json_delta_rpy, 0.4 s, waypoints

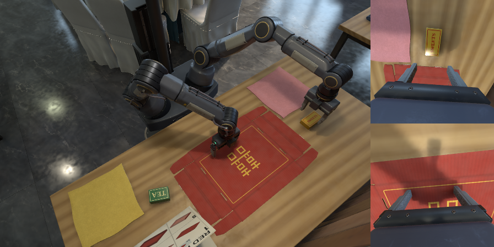R 475 -10 795, 0 0 -100, -1 100 0, 110. L 604 350 888, 0 0 -100, 100 1 0, 78. Base. Camera 805 -353 1706, -49 25 -83, 55 83 -8

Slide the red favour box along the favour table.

{"right": {"position": {"x": -35.4, "y": -4.5, "z": -1.6}, "rotation": {"roll": -0.2, "pitch": 0.0, "yaw": 0.4}}, "left": {"position": {"x": 0.3, "y": 0.4, "z": -0.4}, "rotation": {"roll": 0.0, "pitch": 0.0, "yaw": 0.3}}, "base": {"forward": 0.0, "left": -0.1, "turn_left": 0.0}}
